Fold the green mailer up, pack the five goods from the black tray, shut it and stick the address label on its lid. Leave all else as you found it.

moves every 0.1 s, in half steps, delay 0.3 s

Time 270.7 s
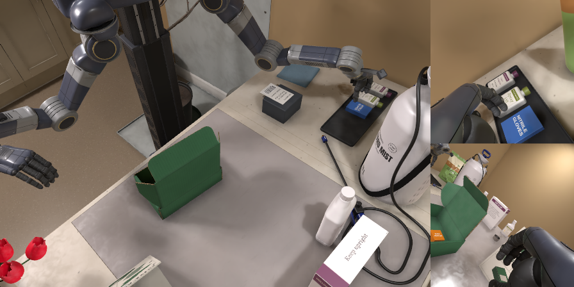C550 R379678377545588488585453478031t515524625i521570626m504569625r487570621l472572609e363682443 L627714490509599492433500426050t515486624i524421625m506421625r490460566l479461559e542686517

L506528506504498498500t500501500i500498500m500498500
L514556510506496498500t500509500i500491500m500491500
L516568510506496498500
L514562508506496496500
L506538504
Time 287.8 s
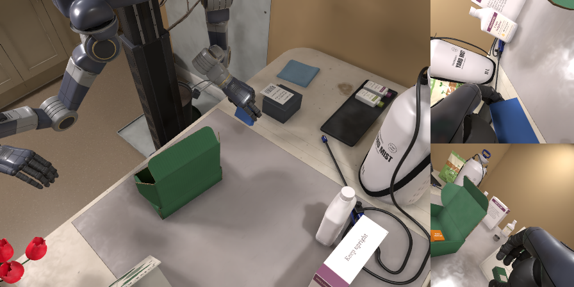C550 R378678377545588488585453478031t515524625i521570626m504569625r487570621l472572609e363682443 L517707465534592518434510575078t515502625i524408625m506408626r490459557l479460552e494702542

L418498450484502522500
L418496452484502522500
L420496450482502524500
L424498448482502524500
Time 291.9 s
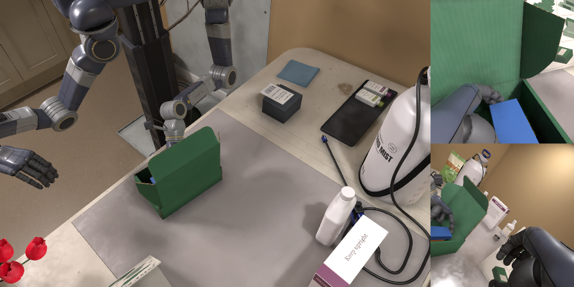C550 R378678377545588488585453478031t515524625i521570626m504569625r487570621l472572609e363682443 L450725403456582464438501579094t515508624i524399625m506400626r490459558l478459552e497701508

Lr500500502l500500502
L500492502r500500502
L504458508r500500502
L510424520500498500500l500500502
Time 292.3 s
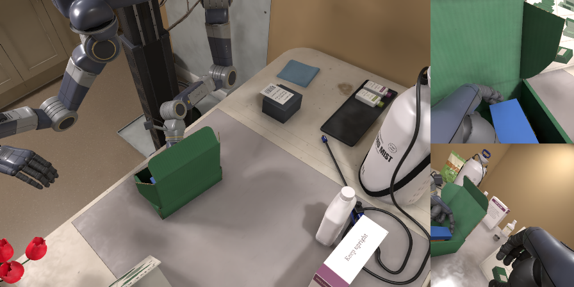C550 R378678377545588488585453478031t515524625i521570626m504569625r487570621l472572609e363682443 L450725403456582464438501579095t515509624i524398625m506398626r490460564l478460556e497701508

L524422540502494500500
L538438560504488500500l501500501
L548464576506484500500
L554488586508480500500l501501501
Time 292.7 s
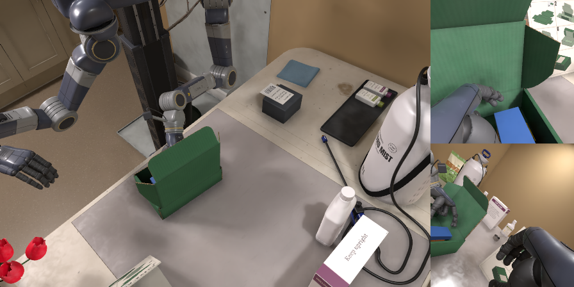C550 R378678377545588488585453478031t515524625i521570626m504569625r487570621l472572609e363682443 L451714406456582464437501578095t515508624i524398625m506398626r490460566l478460558e497701507

L556500588508478500500
L556502590508478498500
L560500590508480498500
L564498588508480500500
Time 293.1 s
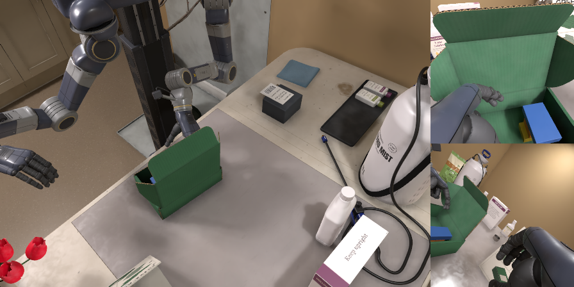C550 R378678377545588488585453478031t515524625i521570626m504569625r487570621l472572609e363682443 L462708422461584462428497569095t515508624i524398625m506398626r490460566l479461560e498703518

L570498584508478500500
L576498576508476498500
L584500564508476498500
L590500550508474498500
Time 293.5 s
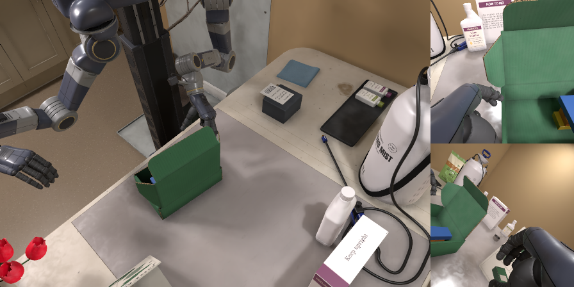C550 R378678377545588488585453478031t515524625i521570626m504569625r487570621l472572609e363682443 L476707441467586461418494557095t515508624i524398625m506398626r490460566l479461560e497702537

L596500536508474498500
L602502524508476498500
L602502518508476500500
L600502518508476500500
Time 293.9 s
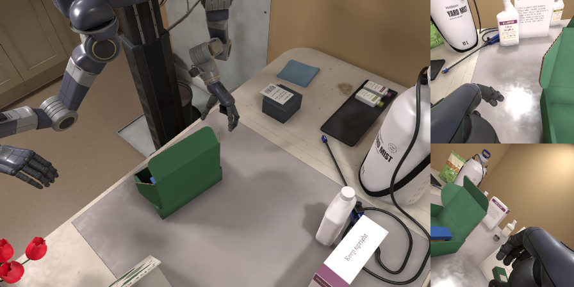C550 R378678377545588488585453478031t515524625i521570626m504569625r487570621l472572609e363682443 L495707453475589461409492540095t515508624i524398625m506398626r490460566l479461560e494699552

L602500516508476498500
L604500516508476498500
L604502522508476498500
L602504528508476498500
